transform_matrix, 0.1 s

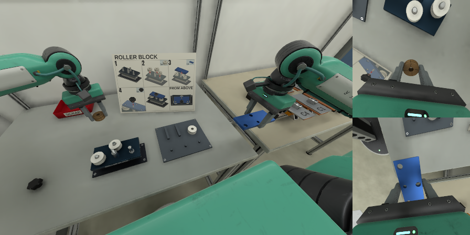R 309 -412 146, 0 0 -100, 100 -5 0, 59. L 560 146 124, 0 0 -100, -20 98 0, 41. Base. Camera 129 -30 463, 65 -25 -72, -36 -93 0
right matrix: 0.050 0.999 -0.002 0.309 0.999 -0.050 0.005 -0.412 0.004 -0.002 -1.000 0.146; gripper: 0.059
left matrix: -0.979 -0.203 -0.002 0.560 -0.203 0.979 -0.004 0.146 0.003 -0.004 -1.000 0.124; gripper: 0.041
base: 0.000 0.000 0.000

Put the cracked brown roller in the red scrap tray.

right matrix: 0.050 0.999 -0.002 0.309 0.999 -0.050 0.005 -0.411 0.005 -0.002 -1.000 0.147; gripper: 0.049
left matrix: -0.960 -0.279 0.000 0.607 -0.279 0.960 0.005 0.175 -0.001 0.004 -1.000 0.122; gripper: 0.031
